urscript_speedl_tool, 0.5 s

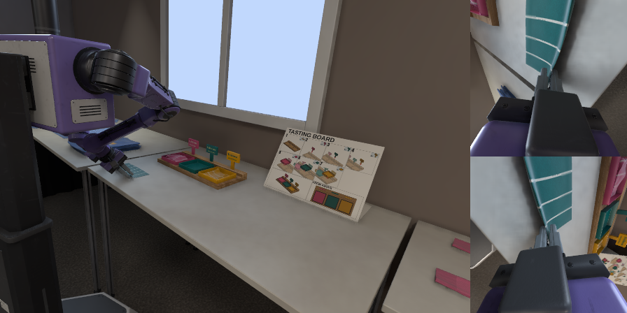R -447 453 1103, 43 77 48, 51 -64 57, 8. L -574 452 1219, 43 77 47, -52 64 -57, 8. Base. Camera 473, 2 29 96, 100 -8 0

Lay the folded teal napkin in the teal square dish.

speedl(in_tool([0.000, 0.011, 0.001, 0.01, 0.00, 0.00]), a=5) # right
rq_move(209) # right
speedl(in_tool([0.001, -0.011, 0.001, 0.00, 0.00, 0.00]), a=5) # left
rq_move(221) # left
set_base([0.000, 0.000, 0.000])
